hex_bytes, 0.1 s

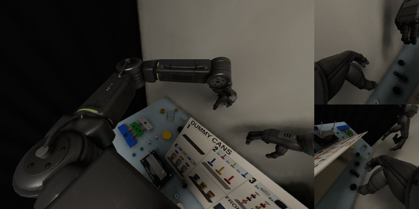R 382 399 154, 0 100 0, -59 0 81, 52, tips 13 7 105, 20 71 105, 5 72 105, -8 34 55, -18 33 50. L 286 343 320, 0 100 0, -94 0 -34, 52, tips 13 -7 105, 20 -72 106, 5 -72 105, -8 -34 55, -18 -33 50. Base. Head 35 46. Camera 658, 0 72 69, 100 0 0

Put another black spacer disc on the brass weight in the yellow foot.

80080080080080080059C8008008008008008008008008008008008008008008008047FB8018008008005A980080080080080080080080080080080080080080080080C829853800800
